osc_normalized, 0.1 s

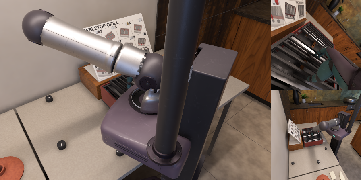R 269 -273 153, -4 2 -100, -37 -93 0, 79, tips 15 0 125, 24 94 126, 6 94 126, -10 43 56, -22 42 51. Base. Camera -151 461 833, 39 -67 -64, -86 -51 1

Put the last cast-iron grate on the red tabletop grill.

[-0.032, -0.073, 0.000, 0.000, 0.000, 0.000, -0.34, 0.000, 0.000, 0.000, 0.000, 0.000, 0.000, 0.000, 0.000, 0.000, 0.000, 0.000, 0.000, 0.000, 0.000, 0.000, 0.000, 0.000, 0.000]
